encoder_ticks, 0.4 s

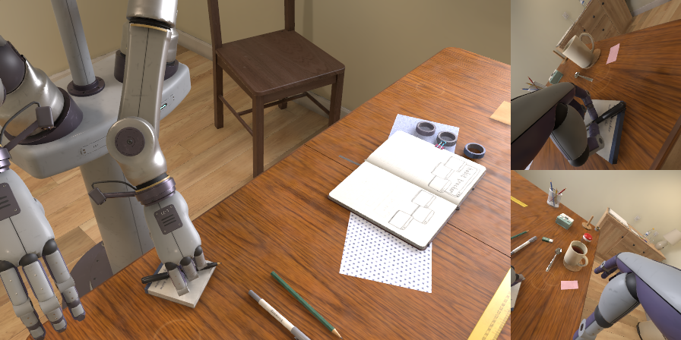R joints 17 13 119 -77 15 64, 511 -430 943, 0 0 -100, 96 -29 0, 106, tips 16 -12 136, 28 115 137, 6 116 138, -18 116 134. L joints -44 71 89 -95 31 98, 526 -232 757, 7 16 -98, -90 43 1, 0, tips 17 -39 113, 24 -61 114, 6 -32 82, -11 -29 72. Camera 943 -562 1441, -47 59 -65, 79 62 0
2237,2197,3401,1174,2218,2775,106,16,-12,136,28,115,137,6,116,138,-18,116,134,1546,2857,3066,968,2406,3160,0,17,-39,113,24,-61,114,6,-32,82,-11,-29,72

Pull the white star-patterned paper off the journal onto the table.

2237,2197,3401,1174,2218,2775,106,16,-12,136,28,115,137,5,116,138,-18,116,134,1547,2857,3066,967,2406,3161,3,17,-32,113,25,-70,114,5,-34,91,-11,-29,80
